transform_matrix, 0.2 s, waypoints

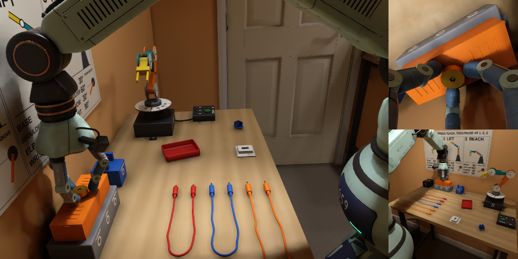R 608 56 105, 0 0 -100, 86 50 0, 29, tips 0 -24 146, 19 11 146, -20 11 147. Base. Camera 371 509 433, 3 -90 -43, -100 0 -6
matrix: -0.504 0.864 0.001 0.608 0.864 0.504 0.002 0.056 0.002 0.002 -1.000 0.105; gripper: 0.029; thumb: 0.000 -0.024 0.146; index: 0.019 0.011 0.146; middle: -0.020 0.011 0.147
base: 0.000 0.000 0.000

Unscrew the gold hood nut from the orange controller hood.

matrix: -0.489 0.872 -0.001 0.608 0.872 0.489 0.002 0.056 0.002 0.001 -1.000 0.105; gripper: 0.034; index: 0.022 0.013 0.146; middle: -0.022 0.012 0.147
base: 0.000 0.001 0.000
